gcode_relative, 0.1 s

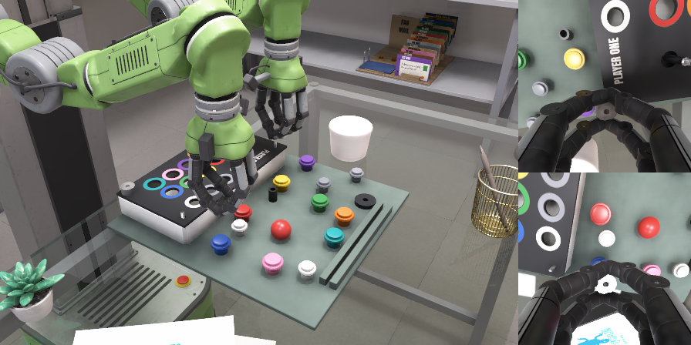R 529 -128 103, 0 0 -100, 97 24 0, 0, tips 19 -1 143, 18 6 147, -18 3 144, -18 -5 145. L 482 116 98, 0 0 -100, -97 22 0, 0, tips 19 6 147, 18 -1 144, -18 -4 146, -18 5 146. Base. Camera 912 -600 551, -47 69 -55, 84 55 -2

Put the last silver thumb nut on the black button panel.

T1 G91 G1 X-4.3 Y0.5 Z0.0 A0.0 B-0.1 C10.5 S0.0
T2 G91 G1 X-5.4 Y5.8 Z-1.5 A0.2 B-0.1 C6.1 S0.0
